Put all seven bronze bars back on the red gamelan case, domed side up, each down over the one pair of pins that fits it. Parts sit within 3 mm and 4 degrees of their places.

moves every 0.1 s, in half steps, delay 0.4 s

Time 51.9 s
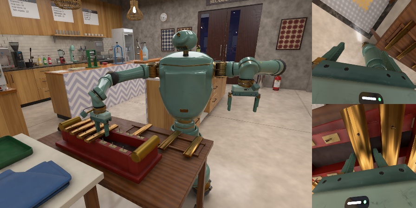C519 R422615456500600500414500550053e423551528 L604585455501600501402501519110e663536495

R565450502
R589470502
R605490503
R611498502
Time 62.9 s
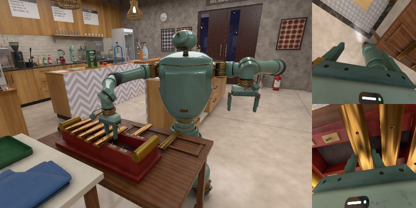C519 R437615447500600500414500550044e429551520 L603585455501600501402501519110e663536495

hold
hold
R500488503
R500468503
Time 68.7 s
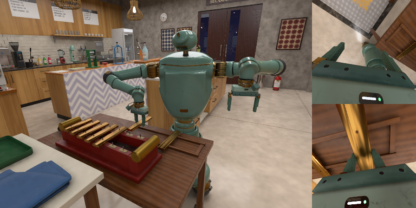C519 R467626508500600500414500551045e413554552 L604585455501600501402501519110e663536495

R503416457e505460470
R500416446
R493430430
R485448414
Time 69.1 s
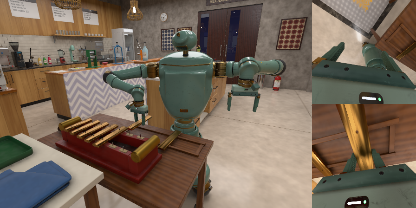C519 R468623506500600500414500551045e413553551 L603585455501600501402501519110e663536495

R479466406
R475478405
R474486404
R471492404
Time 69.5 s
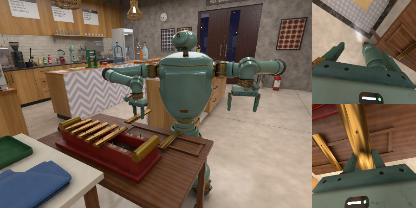C519 R467608495500600501414500551045e414546544 L604585455501600501402501519110e663536495

R469494403
R471494401
R472492405
R474494409496498502500
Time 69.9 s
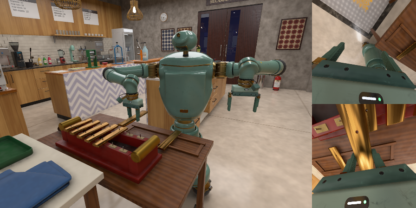C519 R461604472501600501414500551045e421545530 L603585455501600501402501519110e663536495

R476498419
R481504437
R488508457
R492508476
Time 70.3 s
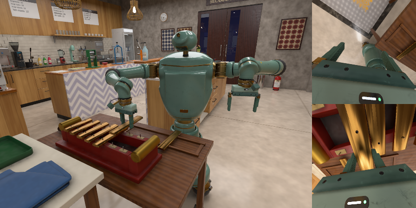C519 R456604454501600501414500551045e428546521 L603585455501600501402501519110e663536495

hold
hold
hold
R501492501
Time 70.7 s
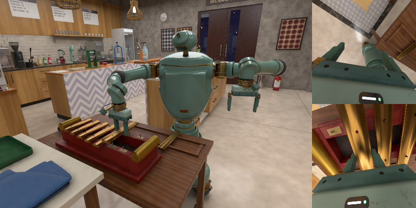C519 R452606440501600500413500550045e437548511 L603585454501600501402501519110e663536495

R501496501
R503502503
R503508503500502500500
R501512501
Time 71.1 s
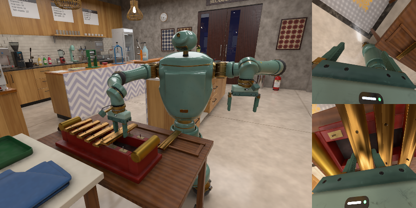C519 R451608439500600500414500550045e438549511 L603585455501600501402501519110e663536495

R501516501
R500518503
R500516503500500500500
R500510503
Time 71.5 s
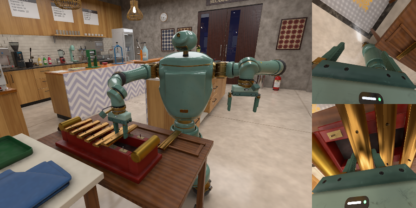C519 R452610439500600500414500551045e438550510 L603585455501600501402501519110e663536495

R501504501
hold
hold
hold
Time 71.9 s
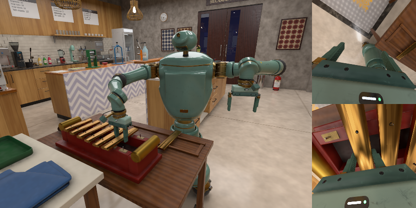C519 R451615439500600500414500551045e439553510 L603585455501600501402501519110e663536495

R501500501500500500515
R501500501500500500510
hold
hold
R500488503
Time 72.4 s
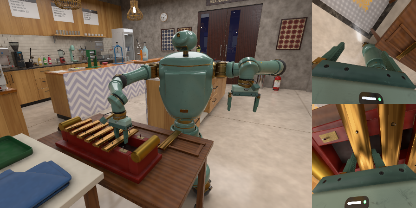C519 R452616439500600500414500551045e439553510 L604585455501600501402501519110e663536495

R500464503
R510444509
R528436520
R551446533
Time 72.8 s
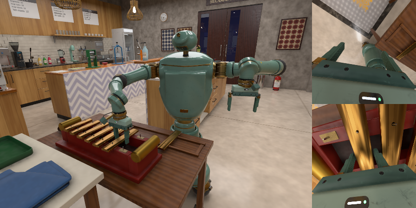C519 R452616439500600500414500551055e439553510 L604585455501600501402501519110e663536495

R575470548
R590492559
R597500563
R595506561501500499508
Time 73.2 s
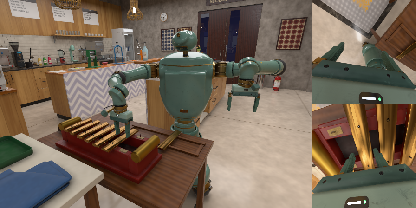C519 R454606441500600500414500551055e437548511 L604585455501600501402501519110e663536495

R595512561
R591524560501502499500
R588540558
R585554555
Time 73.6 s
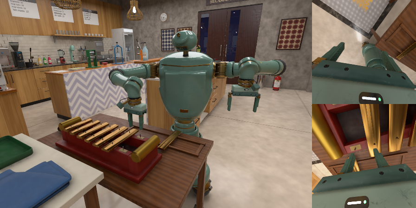C519 R472603452500600499414500551055e434545514 L604585455501600501402501519110e663536495

R581560554
R576564550500500500500
R573566547
R566562543
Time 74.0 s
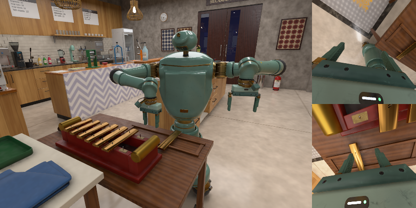C519 R490608464500600500414500552063e436545512 L604585455501600501402501519110e663536495

R551548535
R532530524
R515512511
hold
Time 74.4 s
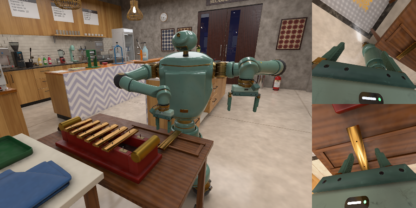C519 R509623475499600500414499552063e446554506 L604585455501600501402501519110e663536495

hold
hold
R501522501
R501546501500502500500
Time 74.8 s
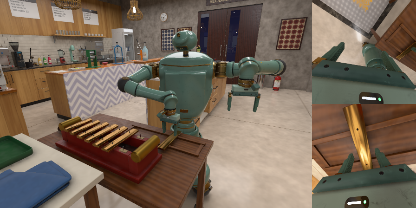C519 R514628479499600500414500552063e448557504 L604585455501600501402501519110e663536495

R501554501
R500546500
R500532500
R500518500
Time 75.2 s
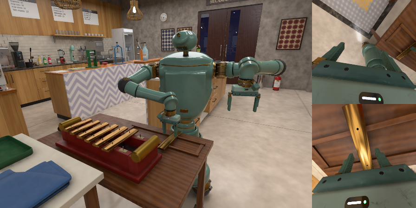C519 R515632479500600500414500552063e449558504 L604585455501600501402501519110e663536495

hold
hold
hold
R499498501500500500460
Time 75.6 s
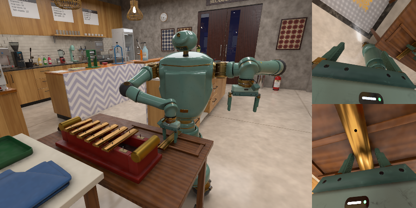C519 R515640479500600500415500552063e450564505 L604585455501600501402501519110e663536495

R499500501500500500460
R500500500500500500460
R501500501500500500490
R501488501500500500490
R501468501500500500490
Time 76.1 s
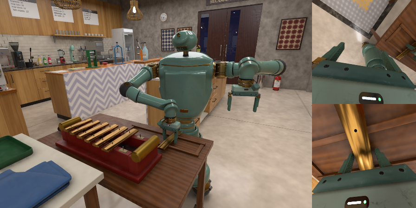C519 R515641479500600500415500552048e450565505 L604585455501600501402501519110e663536495

R501440499
R500418500
R500422500
R500454500
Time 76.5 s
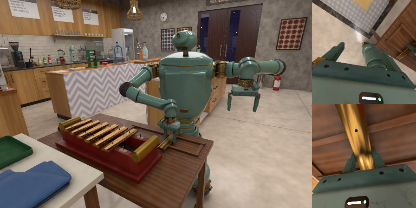C519 R515641479500600500415500552046e450565505 L604585455501600501402501519110e663536495

hold
hold
hold
R492466500
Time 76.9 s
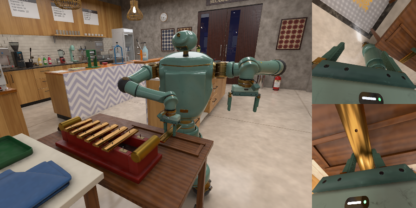C519 R515628479500600500415500552046e449556504 L604585455501600501402501519110e663536495

R479438500
R467416495
R456410490
R443420473
